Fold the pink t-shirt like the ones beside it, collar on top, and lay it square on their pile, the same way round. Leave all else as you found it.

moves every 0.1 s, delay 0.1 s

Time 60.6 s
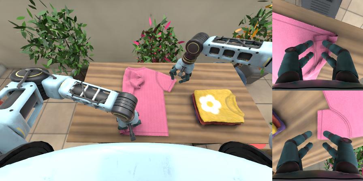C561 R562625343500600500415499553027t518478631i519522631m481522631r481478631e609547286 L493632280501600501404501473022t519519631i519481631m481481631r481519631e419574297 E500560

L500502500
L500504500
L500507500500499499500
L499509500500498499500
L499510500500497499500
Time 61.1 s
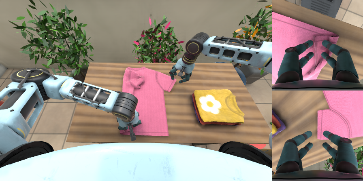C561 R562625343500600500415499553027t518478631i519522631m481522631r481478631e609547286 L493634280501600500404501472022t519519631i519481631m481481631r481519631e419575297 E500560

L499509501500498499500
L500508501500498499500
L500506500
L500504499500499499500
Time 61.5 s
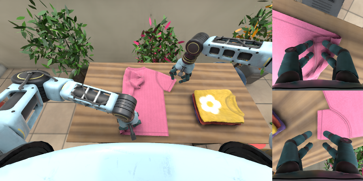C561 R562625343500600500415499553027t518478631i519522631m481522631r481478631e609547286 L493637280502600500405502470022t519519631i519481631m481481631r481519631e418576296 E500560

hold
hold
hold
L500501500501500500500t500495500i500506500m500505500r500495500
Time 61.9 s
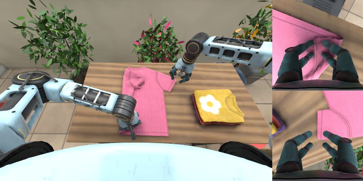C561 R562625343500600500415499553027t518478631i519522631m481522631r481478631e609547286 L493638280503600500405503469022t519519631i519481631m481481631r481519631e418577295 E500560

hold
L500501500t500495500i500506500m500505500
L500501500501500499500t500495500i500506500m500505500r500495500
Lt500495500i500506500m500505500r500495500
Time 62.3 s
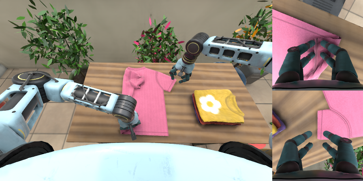C561 R562625343500600501415499553027t518478631i519522631m481522631r481478631e609547286 L494638281502600501405503469011t519514631i519487631m481486631r481515631e418577296 E500560

L500501500t500495500i500506500m500505500
Lt500495500i500506500m500505500r500495500
Lt500495500i500506499m500505500r500495500
Lt500495500i500507499m500505500r500495500
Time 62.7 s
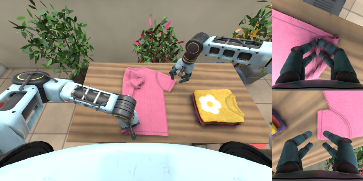C561 R562625343500600501415499553027t518478631i519522631m481522631r481478631e609547286 L494638281503600502405503469001t519509631i519492632m481491631r481510631e418577296 E500560

Lt500499500i500508499m500506500r500494500
Lt500500499i500503498m500506499r500493499
Li500503498m500507499r500497499
Lt500489495i500516492m500514493r500486493
Lt500481491i500528484m500525484r500474485
Lt500475486i500536475m500533475r500465476
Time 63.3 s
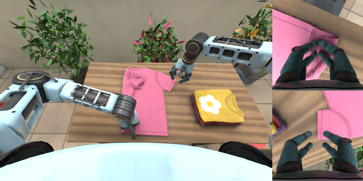C561 R562625343500600500415499553027t518478631i519522631m481522631r481478631e609547286 L494638281503600502405504469000t519509631i519493632m481494632r481509632e418577296 E500560

Lm500533476
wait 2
L500499498499501501500
L500497498499502503500
L501493497498504506500
L501491496498505507500
L502489494498507508500i500535476
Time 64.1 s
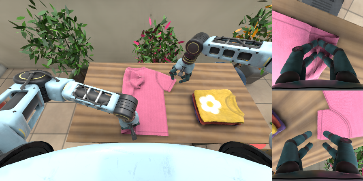C561 R562625343500600500415499553027t518478631i519522631m481522631r481478631e609547286 L494637280500600500404500471000t519509631i519494632m481494632r481508632e420576296 E500560

L502491493498508507500
L502493493499509507500
L502496492499509506500r500467477
L503499492500510506500
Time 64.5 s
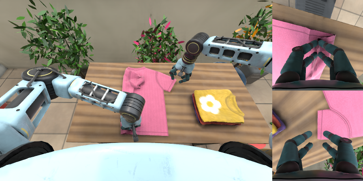C561 R562625343500600500415499553027t518478631i519522631m481522631r481478631e609547286 L494634279491600498402491480000t519509631i519494632m481494632r481508632e426575299 E500560

L503501492499510506500
L503502491499509506500
L502503491499509506500r500467478
L501503492499507504500m500533477
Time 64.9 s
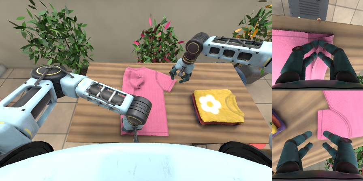C561 R562625343500600500415499553027t518478631i519522631m481522631r481478631e609547286 L495634276484599499402484492000t519509631i519494632m481493631r481508631e432575300 E500560

L500503494500506503500
L500502495500503502500
hold
hold
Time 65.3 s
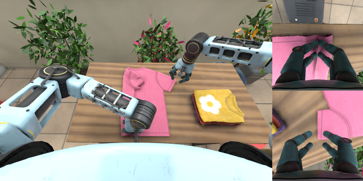C561 R562625343500600500415499553027t518478631i519522631m481522631r481478631e609547286 L496635274480598500402480500000t519509631i519494632m481493632r481508631e436576301 E500560

hold
hold
hold
hold
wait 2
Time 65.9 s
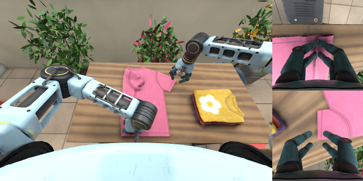C561 R562625343500600500415499553027t518478631i519522631m481522631r481478631e609547286 L496635274479598500402479500000t519509632i519494632m481493632r481507631e437576301 E500560

hold
Li500535475
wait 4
L500500500t499477487
L502500500t499483490i500528481m500526483r500475483
L503500499t499498497i500507493m500507494r500494494
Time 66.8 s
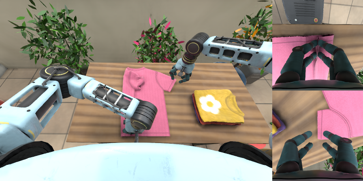C561 R562625343500600500415499553027t518478631i519522631m481522631r481478631e609547286 L496635274479598500402479500000t520508631i519494632m481493632r481507631e437576301 E500560

L504500499t499511500i500488498m500489499r500511499
L504501499t499515501i500484499m500484500r500515501
L504501499t499515501i500483500m500483500r500517501
Lt500506501i500491501m500491501r500509501
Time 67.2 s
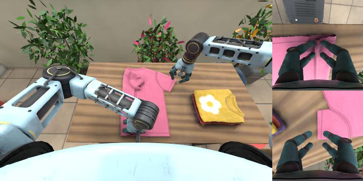C561 R562625343500600500415499553027t518478631i519522631m481522631r481478631e609547286 L498635274479598500402479500020t519519631i519483631m481483631r481517631e438576301 E500560

L501500499t500501500i500497500m500498500r500503500
hold
Lt500499500i500501500r500499500
hold
Rt500501500i500499500m500499500r500502500
R499500500t500505498i500494498m500494498r500507498 L502497499500500499500
R500500501501500499500t500501500i500499500m500499500r500501500 L505494499
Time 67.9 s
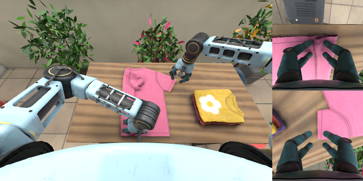C561 R562625343500600500415499553027t518479631i519522631m481522631r481479631e609547286 L498635274479598500402479500028t519522631i519478631m481478631r481522631e439576301 E500560

R500501503502500499500i500499500 L510490499500500497500
R500502504503500498500i500501501m500501501 L514486500500500497500
R500504505504500498500 L518484499500500496500
R501504505504500498500 L522483499500500496500
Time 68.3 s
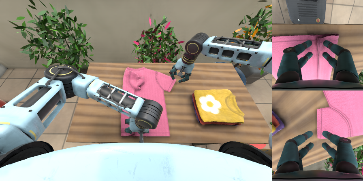C561 R562626344501600502415499553024t518480631i519520631m481520631r481480631e609547286 L501633274481598500402481500028t519522631i519478631m481478631r481522631e441576301 E500560

R501505505505500498500 L525484498500500495500
R501504505505500498500 L528487497500500495500
R501505505505500498500e497499503 L529491497500500495500
R502504506505501498500 L530494497500500495500
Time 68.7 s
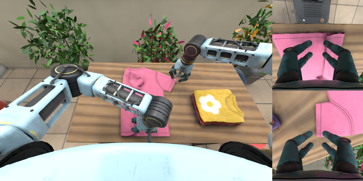C561 R563628346503600507415499553024t518480631i519520631m481520631r481480631e608548287 L510627274486599500401486500028t519522631i519478631m481478631r481522631e447575301 E500560

R502504506505501498500 L531497497500500495500
R502505506505500498500 L531501497501500496500
R501505506505500497500 L531504497501500496500
R501504506505500497500 L531507497501500495500
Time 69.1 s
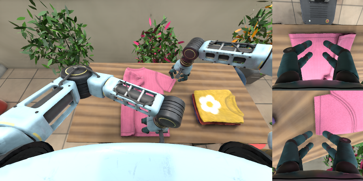C561 R564630348505599513416498553024t518480631i519520631m481520631r481480631e608548287 L521627273491600500400491500028t519522631i519478631m481478631r481522631e455575300 E500560

R500504506505500498500 L530511498
R500504506504500498500 L528513498500501496500
R500504506504500498500 L524514499
R501504505504500498500 L520513499500500497500
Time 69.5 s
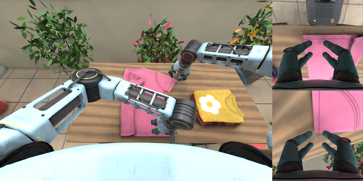C561 R564632351508598518415497553024t518480631i519520631m481520631r481480631e607549288 L532630272495600500400495500028t519522631i519478631m481478631r481522631e463576297 E500560

R500503503 L515511500
R500502502502500499500 L511508499
L506504499
hold
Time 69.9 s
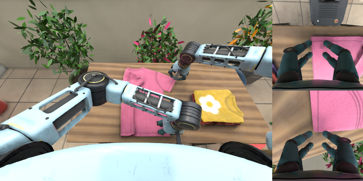C561 R564633353510597521415497553024t518480631i519520631m481520631r481480631e606549289 L538634272497600500400497500028t519522631i519478631m481478631r481522631e468578295 E500560

hold
hold
R499500499 L499500499
R499504498501500500500 L499505500
R500509498 L500509500
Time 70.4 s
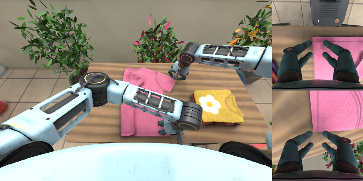C561 R564633353510597522415497553024t518480631i519520631m481520631r481480631e606549289 L539635272497600500400497500028t519522631i519478631m481478631r481522631e468578295 E500560

R500513498 L500513500
R500513498 L500513500
R499510498501500500500 L500510500
R499506499 L499506499
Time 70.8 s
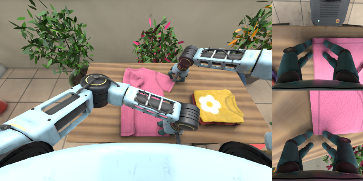C561 R565638353510597522415496553024t518480631i519520631m481520631r481480631e606551289 L539639273497600500400497500028t519522631i519478631m481478631r481522631e468579294 E500560

L499503499
hold
hold
R499502500 L499502500
Rt501500500
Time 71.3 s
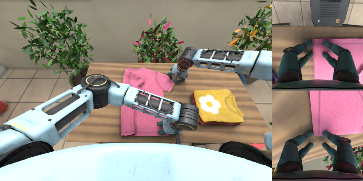C561 R565638353510597523415496553024t518480631i519520631m481520631r481480631e606552290 L540639273497600500400497500027t518522631i519478631m481478631r481522631e468580294 E500560

R499501499 L499501499m500500501
Li500499501r500500501
R499501499
hold
Rt500500501
Lm500499500
Rt500504501i500495500m500495500r500505500 Lt500495500i500506500m500506500r500494500
R499502499t500505500 L499502500
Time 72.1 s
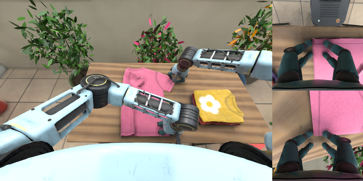C561 R565638353510597523415496553024t519480631i519520631m481520631r481480631e606552289 L540639273497600500400497500028t518522631i519478631m481478631r481522631e468579294 E500560

Rt500506500i500495500m500495500r500505500 Lt500495500m500506500r500494500
Rt500506500i500494500m500495500r500505500 Lt500495500i500506500m500506500r500494500
Rt500506500i500495500m500495500r500505500 Lt500495500i500506500m500506500r500494500
Rt500506500i500494500m500495500r500505500 Lt500495500i500506500m500506500r500494500
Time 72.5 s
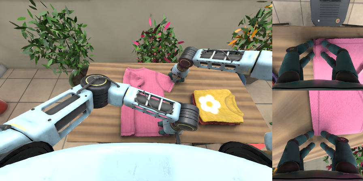C561 R565638353510597523415496553014t518484631i519515631m481514631r481486631e606552290 L540639273497600500400497500016t518516631i519484631m481485631r481517631e468579294 E500560

R499501500t500506500i500494500m500495500r500505500 Lt500495500i500506500m500506500r500494500
Rt500506500i500494500m500495500r500505500 L500501499t500495500i500506500m500506500r500494500
Rt500506500i500494500m500495500r500505500 Lt500495500i500506500m500506500r500494500
Rt501506500i500494500m500495500r500505500 Lt500494500i500506500m500506500r500494500
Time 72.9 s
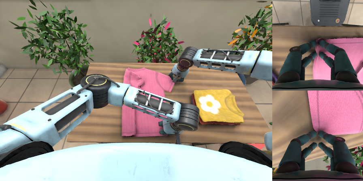C561 R565638353510597523415496553001t518491632i519508632m481508631r481491631e606552289 L540639273497600500400497500004t518511631i519491632m481491632r481511632e468579294 E500560

Rt501506500i500493500m500495500r500506500 Lt500494499i500507499m500507499r500498499
R499502500t500507499i500493499m500494500r500507500 Lt500498499i500508499m500507499
Rt500505498i500493497m500494498r500506498 Lt500493497i500509496m500509496r500491496
Rt500510495i500486493m500488494r500512494 Lt500490495i500514493m500513493r500485494
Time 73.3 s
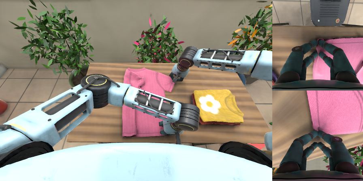C561 R565638353510597523415496553000t518493633i519507633m481507632r481494633e606552289 L540639273497600500400497500001t518509633i519492633m481494633r481511632e469579294 E500560

Rt500512494i500482491m500484491r500516491 Lt500488495i500515492m500514492r500482493
R499502499m500484492r500516492 Lr500483493
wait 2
R498498499t500517492i500475486m500477487r500523487 L499501499t500483492i500523487m500523487r500476488
R496495499t500523486i500466477m500468478r500532478 L498499499t500477487i500532478m500532478r500466479
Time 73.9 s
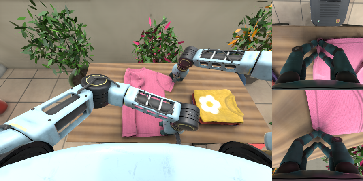C561 R565638353510597523415496553000t518495632i519505633m481506632r481495632e606552289 L540639273497600500400497500000t518509632i519493632m481494632r481511632e469579294 E500560

R494490499t500525485i500464474m500466476r500534475 L497497499t500475486i500534476m500534476r500464477
R493487499t500519489i500471482m500473483r500527483 L497496499i500534476
R493486499t501513494i500479489m500481490r500519490 L497495499
R493489499 L497495500
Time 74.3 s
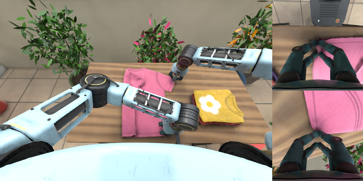C561 R563635353510597523415496553000t518496632i519506633m481505632r481495632e606551289 L539638273497600500400497500000t518509632i519493632m481494632r481510632e468579294 E500560

R495492499t500515493i500476487m500478488r500522488
Rt500518491i500473484m500475485r500525485
Rt500520489i500470481m500472483r500528482
Rt500500499i500498498m500499499r500501499
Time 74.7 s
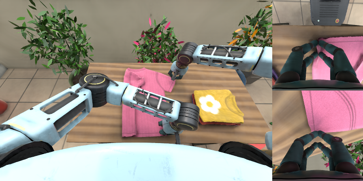C561 R562633353510597523415496553000t518496632i519506633m481505632r481495632e606550289 L539637273497600500400497500000t518509632i519493632m481494632r481510632e467579294 E500560

hold
hold
Rt500508496i500488494m500488494r500512494
Rt500513493i500480489m500480489r500520489
Rt500515492i500476486m500477487r500523486
Rt500517490i500472483m500473483r500527483
Rt500519489i500470481m500471481r500529481
Ri500470480r500529480
Rm500471480
hold
Rt500519489i500469480r500530480
Ri500469479m500470480
hold
Ri500470480m500471480
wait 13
R499500499500500499500t500518490i500471481m500472481r500528481
R499502500499500499500t500507495i500484490m500485490r500515490
R499504500499500498500t500489500i500506498m500507498r500493498
